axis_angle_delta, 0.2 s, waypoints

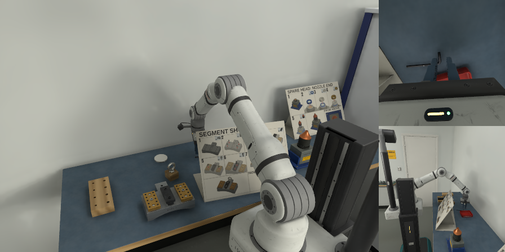R -29 -647 42, 0 0 -100, -37 -93 0, 19. Base. Camera 543 343 806, -41 -78 -47, -88 47 0

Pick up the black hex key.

position: 0.1 0.2 -0.4; rotation: -0.32 0.95 0.00 0.7
base: 0.0 0.0 0.0
